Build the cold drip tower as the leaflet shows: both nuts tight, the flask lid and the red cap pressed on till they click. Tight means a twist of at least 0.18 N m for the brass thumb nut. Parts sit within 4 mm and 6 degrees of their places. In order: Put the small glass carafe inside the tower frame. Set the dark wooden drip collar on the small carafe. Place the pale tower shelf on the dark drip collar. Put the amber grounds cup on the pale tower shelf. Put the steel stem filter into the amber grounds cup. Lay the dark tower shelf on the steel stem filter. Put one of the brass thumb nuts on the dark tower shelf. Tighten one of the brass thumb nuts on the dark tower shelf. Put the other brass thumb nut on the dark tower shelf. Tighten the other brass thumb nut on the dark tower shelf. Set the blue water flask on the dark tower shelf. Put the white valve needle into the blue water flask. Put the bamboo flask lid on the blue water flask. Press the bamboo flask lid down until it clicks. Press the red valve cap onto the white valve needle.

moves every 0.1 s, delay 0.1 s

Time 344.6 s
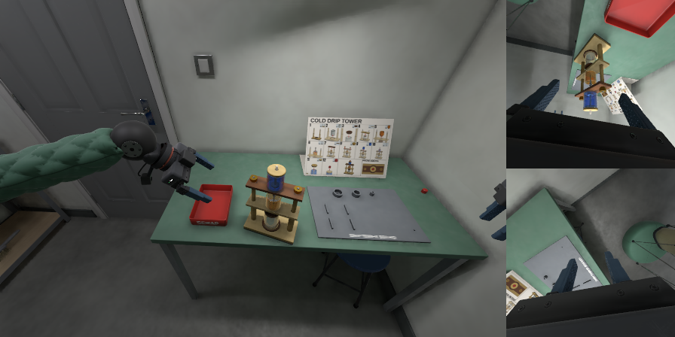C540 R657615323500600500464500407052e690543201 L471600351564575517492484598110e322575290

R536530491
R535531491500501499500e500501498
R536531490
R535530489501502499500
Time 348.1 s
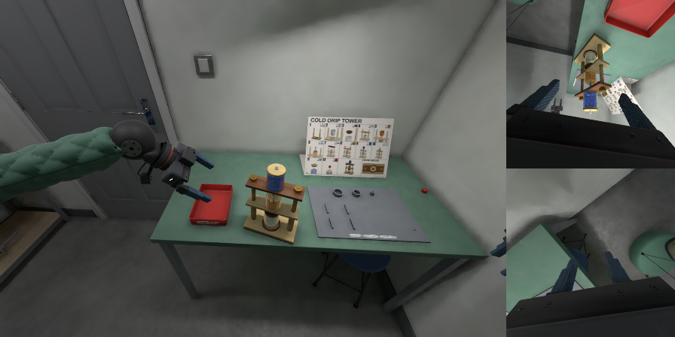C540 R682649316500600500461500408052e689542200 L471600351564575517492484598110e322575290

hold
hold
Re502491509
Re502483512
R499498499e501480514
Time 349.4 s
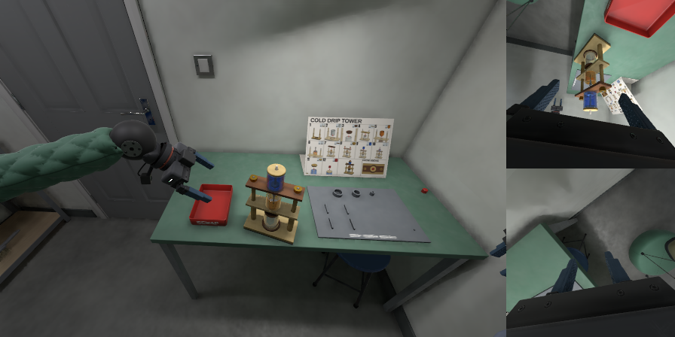C540 R682649316500600500461500408052e688525209 L471600351564575517492484598110e322575289

Re499485515
Re498484516
Re498484517
Re499486516
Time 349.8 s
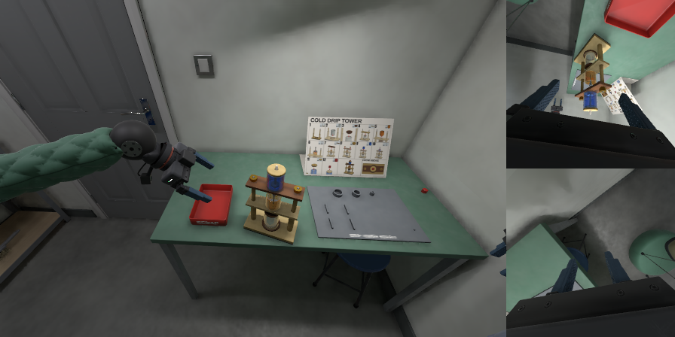C540 R682649315500600500461500408052e687518214 L471600351564575517492484598110e322575289

Re499487516
Re498487516
Re497486517
Re497487517
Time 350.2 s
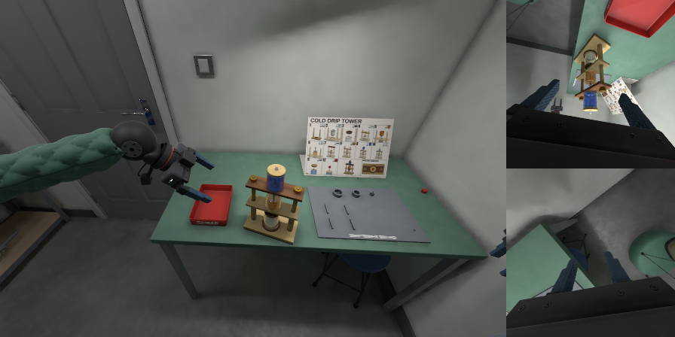C540 R682649316500600500461500408052e686511219 L471600351564575517492484598110e322575289

Re497486518
Re498489516
hold
hold
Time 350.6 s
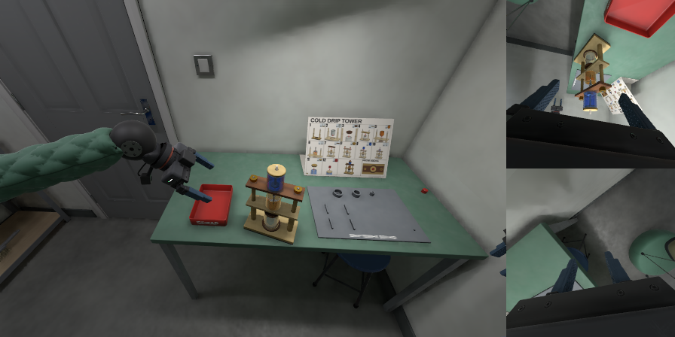C540 R682649315500600500461500408052e684505225 L471600351564575517492484598110e322575289

hold
R499498501500502500500
R499498503500504500500
R499498506500506500500
R498498509500509500497
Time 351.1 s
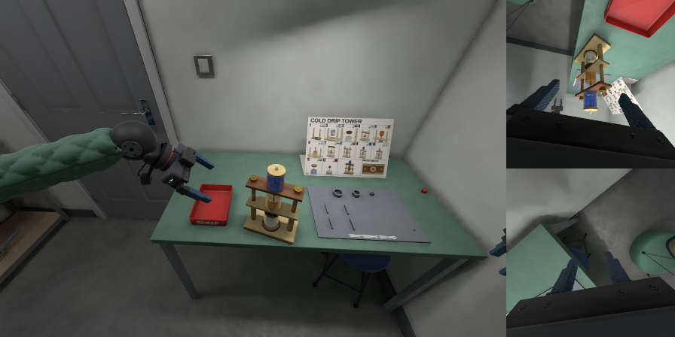C540 R682649316500600500458500409052e685505226 L471600351564575517492484598110e322575289

R498498513500512500500
R498498515501514499500
R497497516501516499500
R497497518500517500500
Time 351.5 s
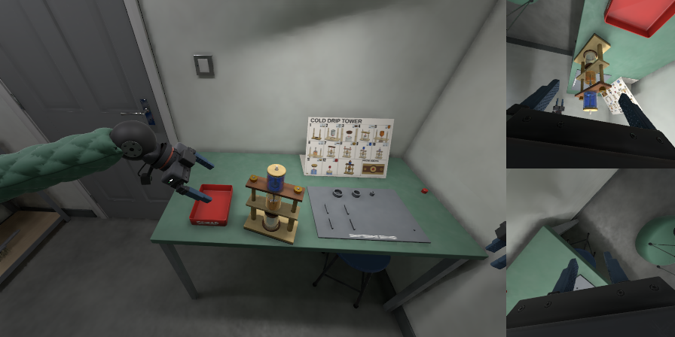C540 R682649321500600500445500417049e686507228 L471600351564575517492484598110e322575289

R498497519500518500500
R498498519500517500500
R497498518500517500500
R497497519500518500500
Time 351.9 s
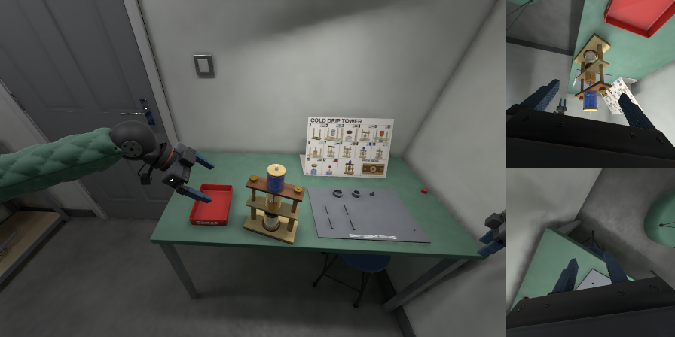C540 R681649329500600500426500433049e687511233 L471600351564575517492484598110e322575289

R497497519501518500500
R497498518501518500497
R497498518500518500500
R497498518500517500500
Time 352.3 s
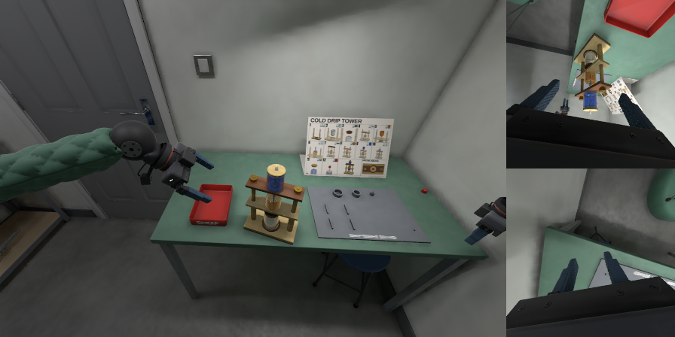C540 R680649337500600500411500454049e689515237 L471600351564575517492484598110e322575289

R497497519500517499500
R497497518500517499500
R497497517500516500500
R497498515501515500500
